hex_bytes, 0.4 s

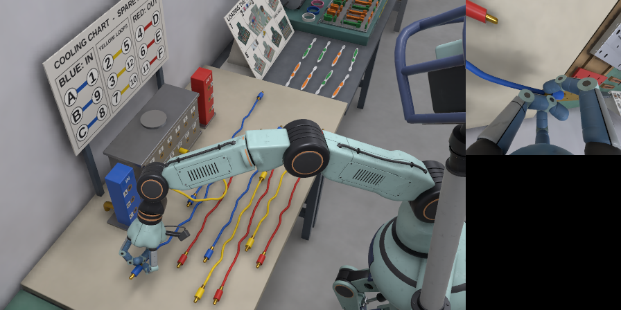R -238 1065 630, -20 91 -36, -45 -41 -79, 16, tips 0 28 101, 10 3 128, -9 2 128. Base. Camera 2014, -1 72 69, 100 1 0

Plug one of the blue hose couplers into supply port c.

7876CD3DF76B640B89E89800800800800800800800800800800800800
